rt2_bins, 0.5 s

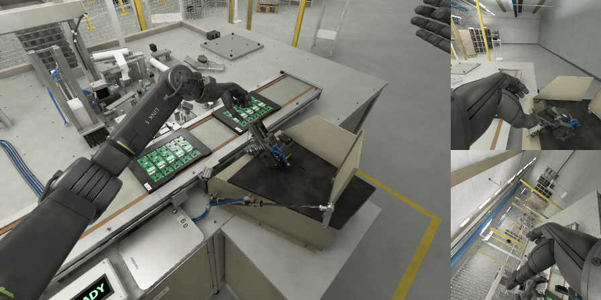R 495 -261 466, 42 90 15, 91 -40 -12, 81, tips 13 -10 103, 18 89 104, 3 89 105, -11 90 102, -24 88 86. L 651 -24 175, -21 -66 -72, -91 40 -11, 47, tips 13 -9 104, 18 -69 105, 3 -69 105, -11 -69 102, -23 -71 92. Camera 134 3 558, 69 3 -73, 5 -100 0

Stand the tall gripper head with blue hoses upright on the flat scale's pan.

0 128 128 128 128 128 128 0 128 128 128 128 128 128 128 128 128 128 128 128 128 128 128 125 110 102 128 128 128 106 128 128 128 128 128 128 128 128 128 128 128 128 128 128 128
